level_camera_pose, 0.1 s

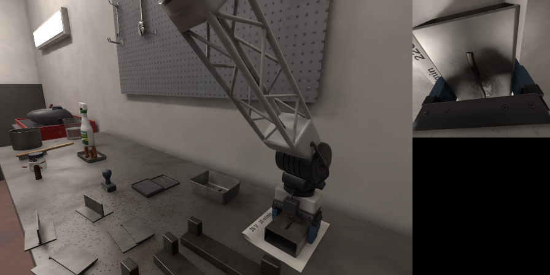R 226 349 452, 0 100 0, 71 0 -70, 80. Camera 1266, 0 24 97, 100 0 0
R556587363500600500571500430080

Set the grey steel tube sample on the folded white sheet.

R556587363500600500571500430094
